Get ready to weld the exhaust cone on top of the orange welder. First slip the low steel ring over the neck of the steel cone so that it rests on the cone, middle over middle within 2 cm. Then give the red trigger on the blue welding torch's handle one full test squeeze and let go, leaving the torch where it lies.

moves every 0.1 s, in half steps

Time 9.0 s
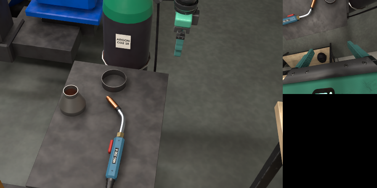C549 R540679466500600500514500599110

hold
R493510503501502504500
R481524507504502511500
R463548516507506519500
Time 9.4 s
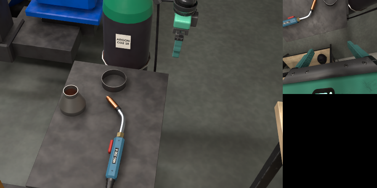C549 R538681466497600501514499599110

R443572522511508530500
R428592528513510539500
R417602532514512545500
R412608535515512550500
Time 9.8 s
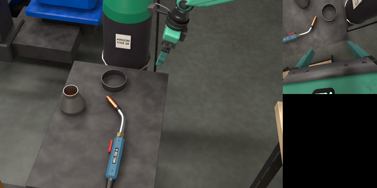C549 R526697471476596510521496598110

R412608535515512552500
R412608535515512552500
R412608535513512551500
R412608535513510551500
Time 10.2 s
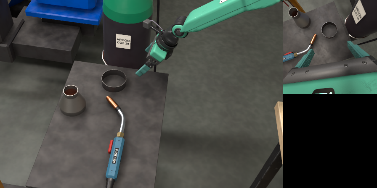C549 R511715477450584519529495596110

R413606533511510553500
R419598532511510551500
R428586528508508546500
R443568522508506536500
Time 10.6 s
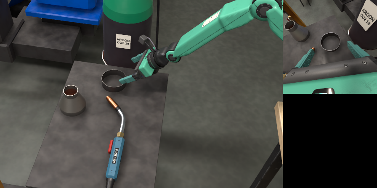C549 R498731483430567527535498594110

R458550517505504527500
R474532509503502517500
hold
hold
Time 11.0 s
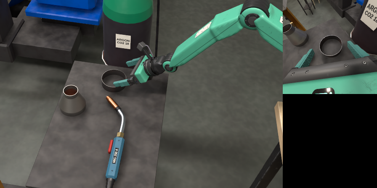C549 R494737484425559529536500593110

hold
hold
R491508504
R480518509
R470532511
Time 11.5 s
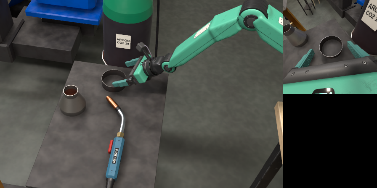C549 R492738485425559529536500593110

R465542512
R470546511
R476544510
R485536505
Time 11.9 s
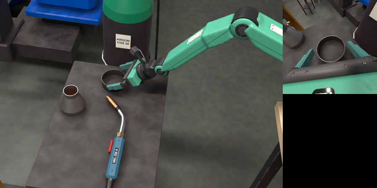C549 R487745487425559529536500593110

R491528503
R496516501
hold
hold
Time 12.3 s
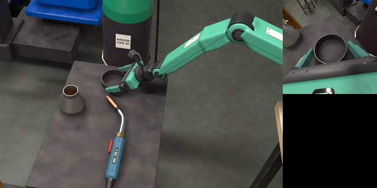C549 R486749487425559529536500593110

R500500500500500500474
hold
hold
hold
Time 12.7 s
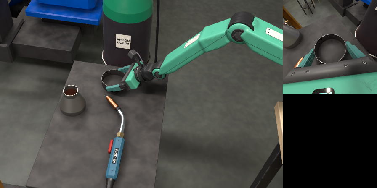C549 R486749487425559529536500593098

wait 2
R500482500
R496460497
R484428487500498500500
R472408475500494500500
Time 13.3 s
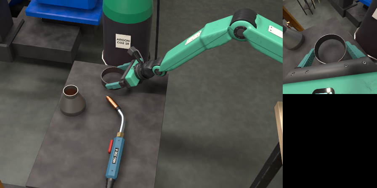C549 R485743487425559529536500593098

R451398457500492500500
R433402441500488500500
R416416428500486502500
R405434418502484502500
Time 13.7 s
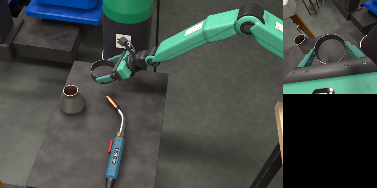C549 R475727478423559524530500595098

R398452410500484502500
R397468406500484500500
R406484414500484500500
R418496424500486500500
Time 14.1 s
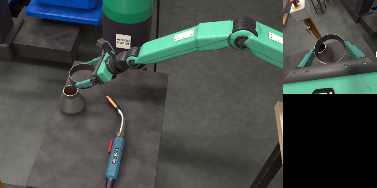C549 R458721464421559517521500598098

R439506442
R457510460500494502500
R477510480
hold
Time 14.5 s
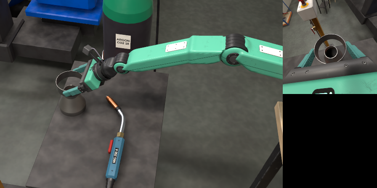C549 R450722456420559514517500599098

hold
hold
hold
R500514500
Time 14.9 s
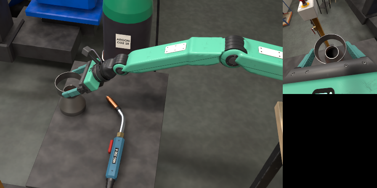C549 R449722455420559513517500599098

R500532500
R500558502
R500572502
R500576502
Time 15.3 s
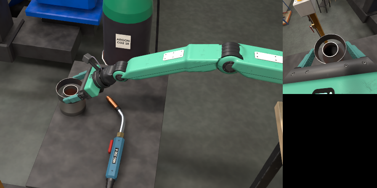C549 R449732456420559514517500599098

R500568500
R500552500
R502538500
R500520500
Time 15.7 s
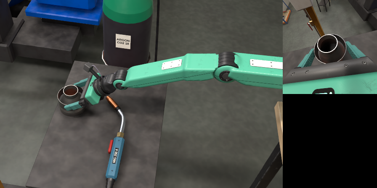C549 R449740456420559514517500599098

R500510500
hold
hold
R500502500500500500514
hold
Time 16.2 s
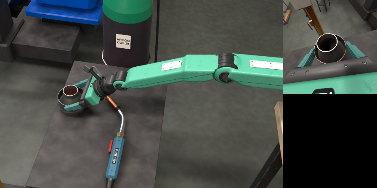C549 R449741456420559514517500599098

hold
hold
R500496500
R504482499
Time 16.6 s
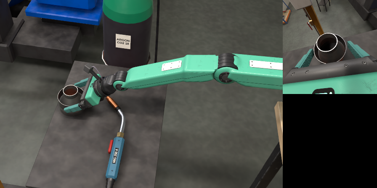C549 R449741456420559514517500599110

R513466494503496496500
R530450479510488488500
R548444460521476475500
R561452444529464465500
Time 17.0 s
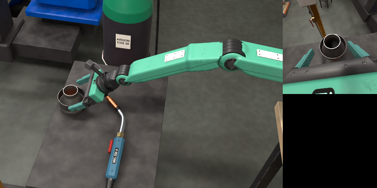C549 R455733451424564512508492599110

R567468433535454455500
R568486427537446452500
R569496425535442452460
R568502427533440453460
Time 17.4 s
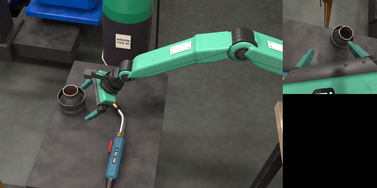C549 R466730440441581506474474593110

R566506427531438455460
R564508426527436454460
R564510428524434456500
R564512428522432457500
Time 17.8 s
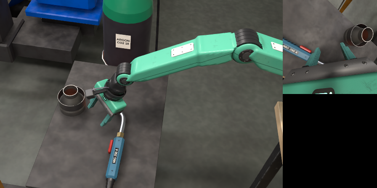C549 R477732427463593501435473571066

R564514430518432459500
R562518430516432458500
R561520434511432459500
R556522439509438463500
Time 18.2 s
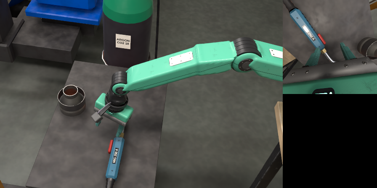C549 R487735416486599500408487537066

R548522450506446469500
R535524462504460476500
R523524474501474484500
R513518486501486492500
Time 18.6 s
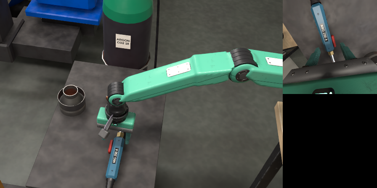C549 R493738409499600500401499515066

R505510495501494496500
hold
hold
hold
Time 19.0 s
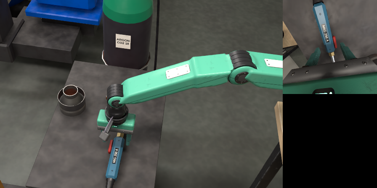C549 R493739409500600500401500514066

R500516498
R498534498
R499552496
R499558496
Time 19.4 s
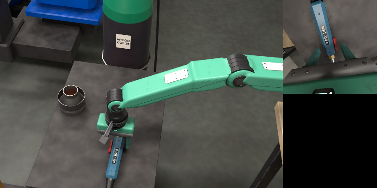C549 R493745409500600500401500514066

R501552496
R500540498
R500524500
hold
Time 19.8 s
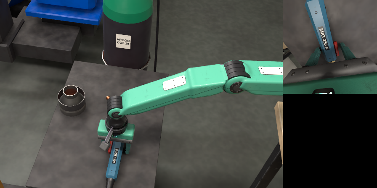C549 R493751408500600500401500514066

R500504500
R500502500500500500464
hold
hold
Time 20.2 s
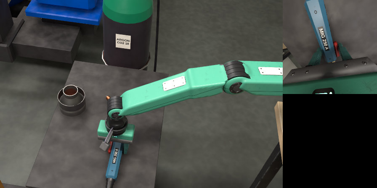C549 R493752408500600500401500514043

hold
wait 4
R498500500500500500529
hold
hold
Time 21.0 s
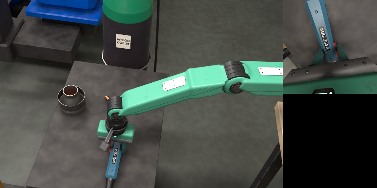C549 R493752408500600500401500513050

hold
hold
hold
R502490500
R502476500
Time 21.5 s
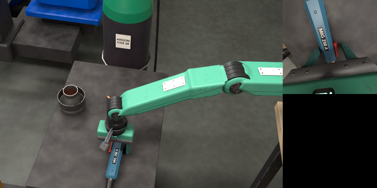C549 R493751408500600500401500513070

R500452500
R500428500
R500412500
R500410500
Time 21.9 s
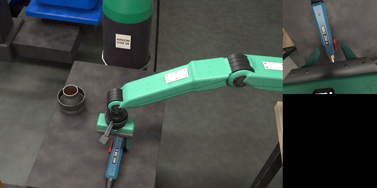C549 R493741408500600500401500513070

R500422500
R500440500
R500462500
hold
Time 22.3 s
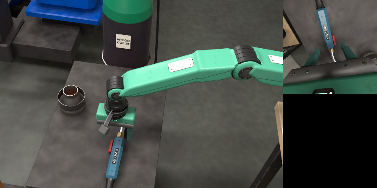C549 R493730408500600500401500513070

hold
hold
hold
hold
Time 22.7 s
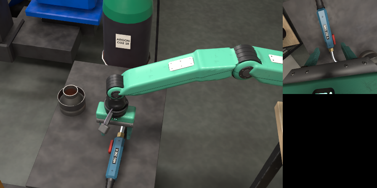C549 R493729408500600500401500513070

hold
hold
hold
hold
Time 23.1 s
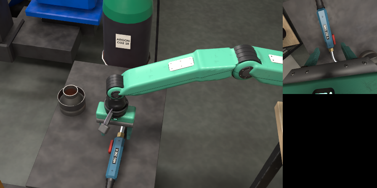C549 R493729408500600500401500513070

hold
hold
hold
hold
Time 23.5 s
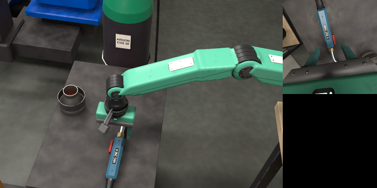C549 R493729408500600500401500513070

done
